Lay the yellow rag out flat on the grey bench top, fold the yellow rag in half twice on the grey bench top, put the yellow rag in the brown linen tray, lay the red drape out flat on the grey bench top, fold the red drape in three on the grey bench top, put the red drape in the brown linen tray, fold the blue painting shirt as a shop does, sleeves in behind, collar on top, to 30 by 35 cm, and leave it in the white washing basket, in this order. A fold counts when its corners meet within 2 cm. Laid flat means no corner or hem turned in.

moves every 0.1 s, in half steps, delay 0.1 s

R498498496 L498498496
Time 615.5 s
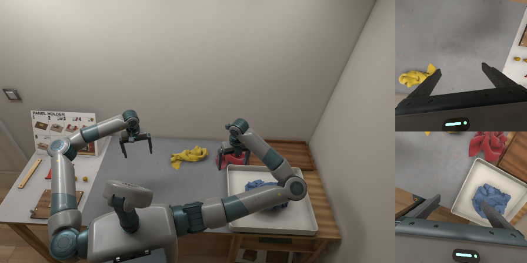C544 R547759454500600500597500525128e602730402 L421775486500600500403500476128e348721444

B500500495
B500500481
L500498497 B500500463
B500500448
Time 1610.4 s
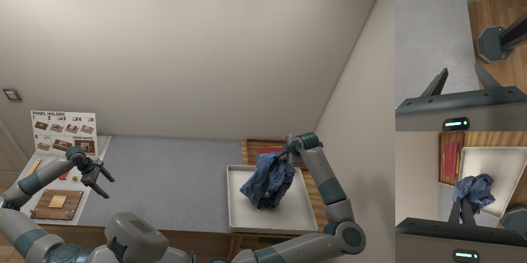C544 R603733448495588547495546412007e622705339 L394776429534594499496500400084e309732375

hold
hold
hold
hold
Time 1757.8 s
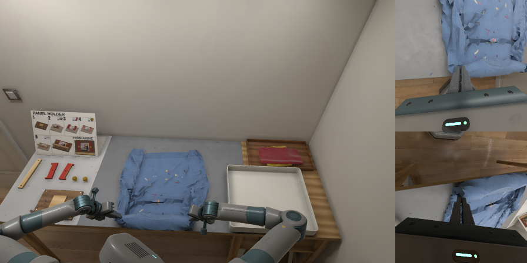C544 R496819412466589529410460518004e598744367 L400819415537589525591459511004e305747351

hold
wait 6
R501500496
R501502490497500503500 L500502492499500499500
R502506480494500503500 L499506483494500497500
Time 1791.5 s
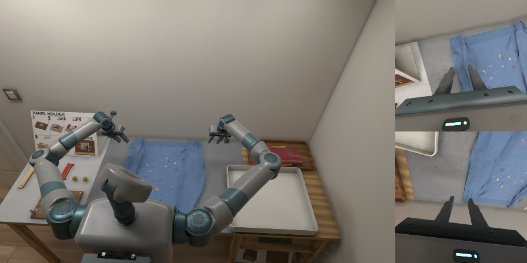C544 R528789524479592532402483487044e581723427 L388794528521594527596486476044e319740444

R490502502509468484500 L510498466505542515500
R489502503509468484500 L511498464504542514500
R487502502508468483500 L513498465504542514500
R487504502508468483500 L513498465504544514500
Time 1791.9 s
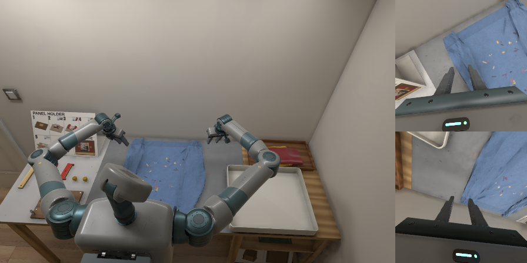C544 R526790525482593533405493469044e580722428 L390794522519595525589494454044e319739443

R486506501508468483500 L514500467504544514500
R486506501508468483500 L517500467502544513500
R486506501506468484500 L520500466502544513500
R485506502506468484500 L521498468502544513500
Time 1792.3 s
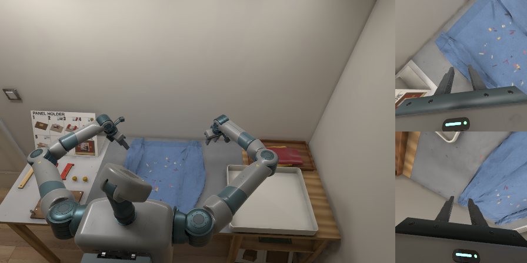C544 R524791526485593534412503452044e578722430 L392795517518596522575502433044e319738443

R486504504506468484500 L520498466502544513500
R485504505505468483500 L520500466502544513500
R483504504505468483500 L520500466502544513500
R483506504505468483500 L520500466503544511500
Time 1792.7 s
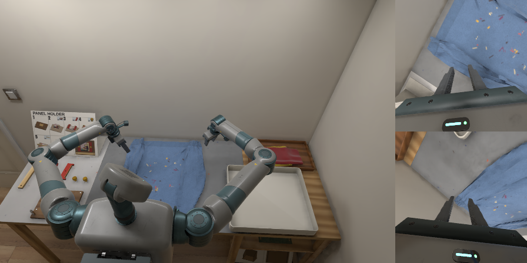C544 R522792527487593534422511439044e577722431 L395795513516597520558507419044e319737444

R486506504505468483500 L518502468503544511500e509490508
R486506504505468483500 L518502468503544511500
R485506505505468483500 L518502468501544511500
R485506505505468483500 L520502466501544511500
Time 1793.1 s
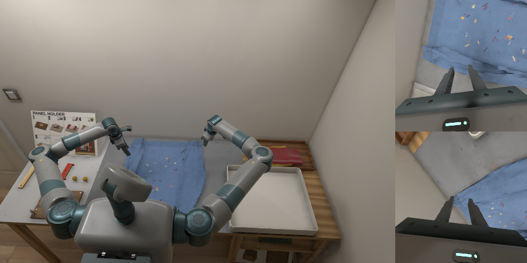C544 R519794528490594534436520426044e574722434 L398795508515597518536512407044e320736445

R485506505503468484500 L521502465502544510500
R483506504503468484500 L522502466502544510500
R483506504503468484500 L522502466502544510500
R482506505502468483500 L523502469502544510500
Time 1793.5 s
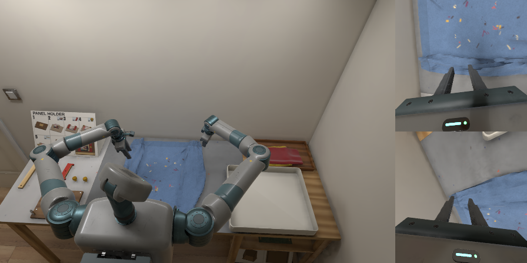C544 R517795529492594534452527416044e572721436 L402796503513598516511514402044e321735446

R483506506502468483500 L523502469500544508500
R483506506502470483500 L523502472500542508500
R489504503502478489500 L516500479500530506500
R494500500
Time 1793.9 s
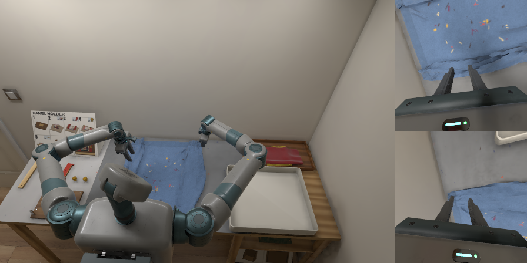C544 R514797530495594534472532409044e568721439 L405797498511599513484515402044e324735448

hold
hold
hold
hold
R492502500500492494500 L508502491500514503500
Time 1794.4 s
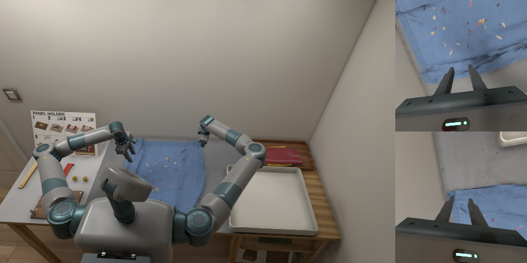C544 R514797530495594534474532409044e568721439 L406797498511599513481515403044e324735448

R485506502501482490500 L516504485502530507500
R479506505502474486500 L522506479500540508500
R479506505501470484500 L522506476500544508500
R480506507502468483500 L524508473500544508500
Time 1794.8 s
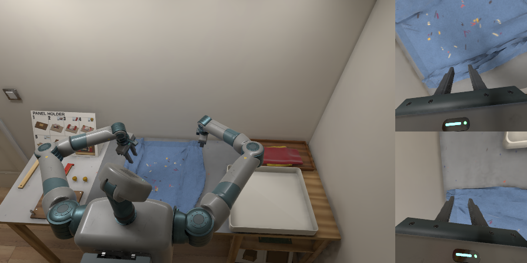C544 R511798531497594534487534407044e565721441 L409798495510599511463514408044e326734449

R478506507501468484500 L526508472500544508500
R478508507499468483500e466496523 L526508472500546508500
R478510507499470483500 L526508472500546508500e522498515
R478510507499470483500 L527508473500546506500
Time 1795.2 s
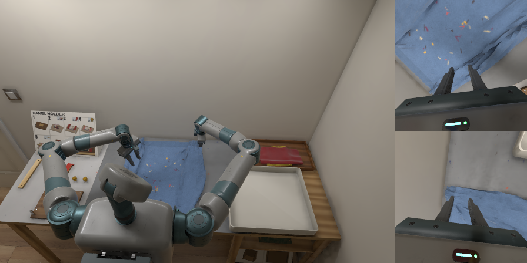C544 R508799533500594534505534406044e562721443 L412799491508599510443512419044e329735451

R476510508499470483500 L527506473500544506500
R476510508499468483500 L530508473500544506500
R475510510499468483500 L530510473499544507500
R476510511499470483500 L531512472499546507500
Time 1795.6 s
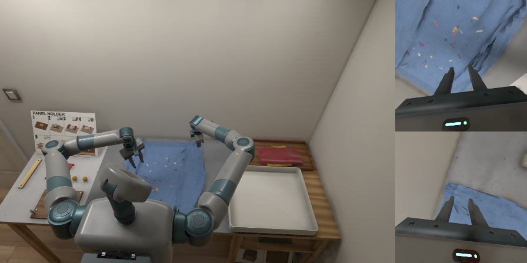C544 R504802535503594533527532409044e555720447 L418801487506600508422510438044e333734454

R476512511498470485500 L531514472499546504500
R476512511498470485500 L530514470499546504500
R475510510498470485500 L533516470499544504500
R473510508498470485500 L531516472499544504500
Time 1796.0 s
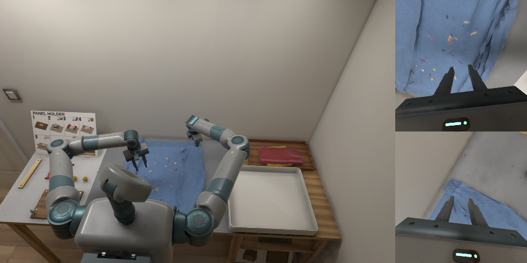C544 R500804537505594533543528414044e551720450 L422803483505600506410507457044e336735455

R472512507498470485500 L531516472499544504500
R472512507498470485500 L533516473499546504500
R471512508496470483500 L534516471499546504500
R469512510496470483500 L534516471499546504500
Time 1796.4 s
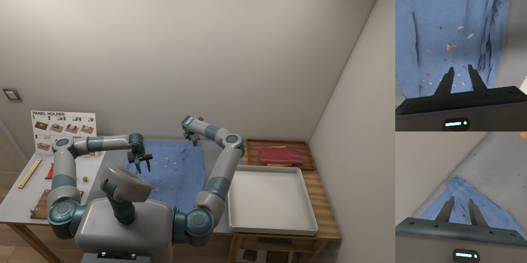C544 R495806538508594533561521423044e543721453 L428807478503600504401504484044e343736458

R468514511496470483500 L534514471499544504500
R471514511495470485500 L535516470499544504500
R471512511495470485500 L535516470497544503500
R471512511495470485500 L537518469497546503500
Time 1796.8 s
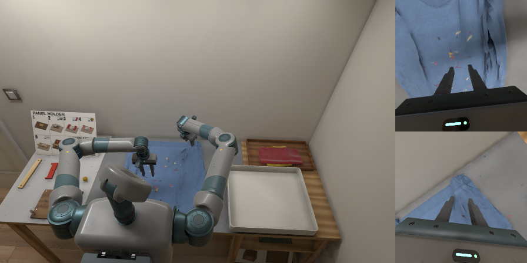C544 R490809541512594531574513434044e535722456 L434809474502600502400502510044e349737460

R469512510495470485500 L538518470497546503500
R469514510495470485500 L538520470497546503500
R472514510496472486500 L537520471497544503500
R476512508497478489500 L530516476499536501500
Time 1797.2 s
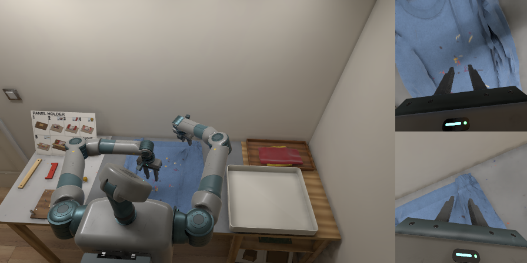C544 R486811543514594531585504448044e527724458 L440813469500600500406500535044e355739462

R482506505497484492500 L523510483499526501500
L512504490
R494500497500494497500
R500498497 L501500496
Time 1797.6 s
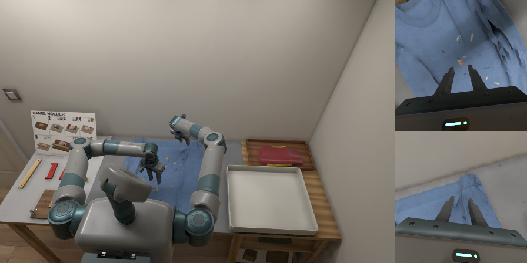C544 R483812544516594530589500454044e524725459 L443814467500600500411500545044e358739463

hold
hold
hold
B500500504
B500500515
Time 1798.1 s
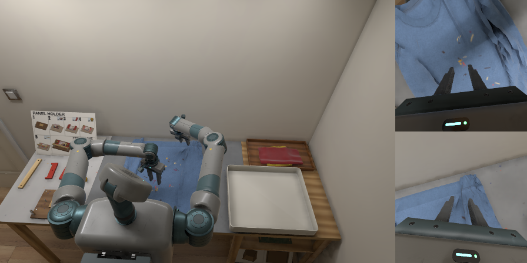C544 R483812544516594531589500455044e523725459 L443814467500600499411500545044e358739462

B500500530
B500500545
B500500557
B500500566
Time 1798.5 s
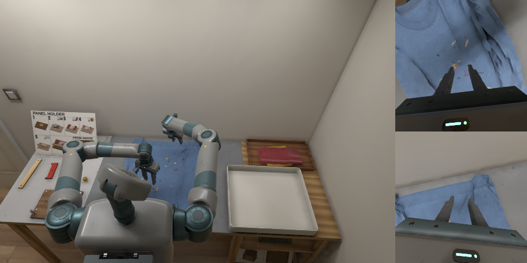C544 R462812547512594532593500464044e508725468 L429814467499600499407500536044e343739451

B500500570
R500498497 B500500570
B500500566
B500500557
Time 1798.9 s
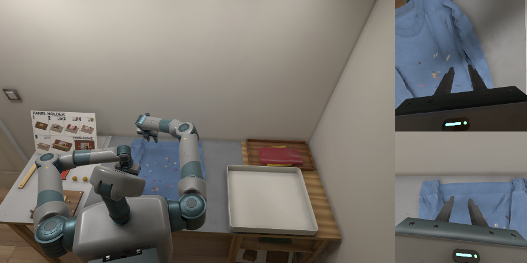C544 R424812547506594534598500482044e487725477 L406814462500600499402500518044e327739434

B500500545
B500500531
B500500516
hold
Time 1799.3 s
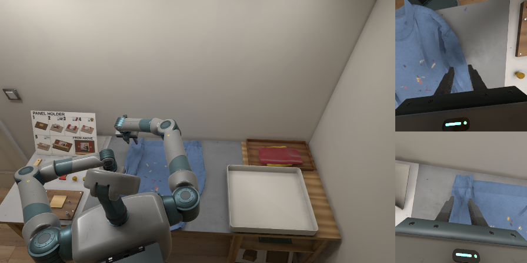C544 R395812542502594534600500495044e467725481 L389814456500600499400500504044e315740417

hold
hold
hold
hold
